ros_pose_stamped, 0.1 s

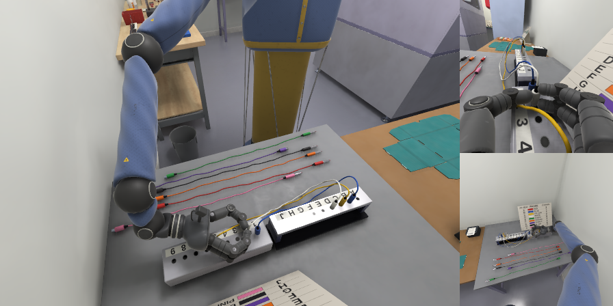R 929 -62 84, -18 94 -27, 97 22 9, 7, tips 0 -17 159, 15 11 159, -15 13 161. Base. Camera 1154 -40 652, -66 -17 -73, -19 98 -5
pose: {position: {x: 0.9287, y: -0.0618, z: 0.0844}, orientation: {x: -0.478, y: -0.640, z: -0.405, w: 0.446}}
gripper: {position: 0.0068}
thumb: {thumb_x: 0.0000, thumb_y: -0.0171, thumb_z: 0.1589}
index: {index_x: 0.0152, index_y: 0.0114, index_z: 0.1589}
middle: {middle_x: -0.0152, middle_y: 0.0131, middle_z: 0.1606}
base: {forward: 0.0000, left: 0.0000, turn_left: 0.000}

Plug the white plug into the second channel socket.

pose: {position: {x: 0.9290, y: -0.0628, z: 0.0780}, orientation: {x: -0.478, y: -0.640, z: -0.405, w: 0.445}}
gripper: {position: 0.0000}
thumb: {thumb_x: 0.0000, thumb_y: -0.0069, thumb_z: 0.1527}
index: {index_x: 0.0152, index_y: 0.0057, index_z: 0.1562}
middle: {middle_x: -0.0152, middle_y: 0.0034, middle_z: 0.1557}
